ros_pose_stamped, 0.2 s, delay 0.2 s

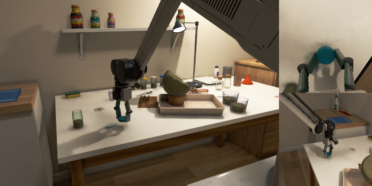R 805 94 43, 0 0 -100, -89 -45 0, 48. Camera -87 360 455, 89 -35 -30, -37 -93 -2
pose: {position: {x: 0.8053, y: 0.0936, z: 0.0427}, orientation: {x: -0.850, y: 0.526, z: 0.001, w: 0.001}}
gripper: {position: 0.0475}

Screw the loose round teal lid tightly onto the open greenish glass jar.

pose: {position: {x: 0.8342, y: 0.1714, z: 0.0934}, orientation: {x: -0.875, y: 0.484, z: 0.001, w: 0.001}}
gripper: {position: 0.0379}
